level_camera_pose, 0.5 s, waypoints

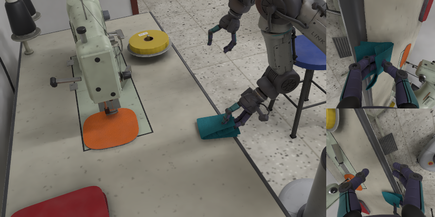R 113 482 849, -42 91 4, 90 42 -9, 39, tips 0 -25 96, 8 25 97, -8 25 97. L 105 569 612, -76 64 -14, -62 -77 -13, 2, tips 0 4 97, 8 -10 97, -8 -9 96. Camera 594, -6 64 77, 100 10 0
R528620462458591504590542491039t500500500i500500500m500500500 L526642403424564486438423487002t500500500i500500500m500500500

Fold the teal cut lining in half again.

R528620462458591504590542491040 L526643401423563487438422489000t500498497i500503499
